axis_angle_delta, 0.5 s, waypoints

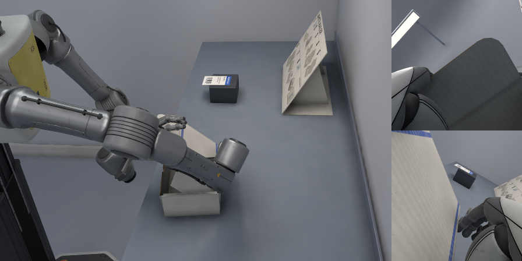R 649 -45 69, -12 23 -97, 15 97 21, 90, tips 10 -2 134, 23 104 135, 7 103 135, -11 104 131. L 524 -45 187, 98 -3 -21, -21 0 -98, 104, tips 9 10 133, 25 -112 135, 7 -113 136, -12 -113 132. Base. Camera 631 -1181 988, -4 83 -56, 100 -1 -8

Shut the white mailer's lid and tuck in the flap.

right position: -0.2 0.1 -0.1; rotation: -0.19 0.58 -0.79 0.4; gripper: 8.9; thumb: 0.1 0.1 0.0; index: 0.2 0.0 0.0; middle: 0.0 0.0 0.0; ring: 0.0 0.0 0.0
left position: 2.2 0.0 -1.9; rotation: -0.01 -1.00 0.04 7.0; thumb: 0.0 0.0 0.0; index: 0.0 -0.1 0.0; middle: 0.0 0.0 0.0; ring: 0.0 0.0 0.0
base: 0.0 0.0 0.0
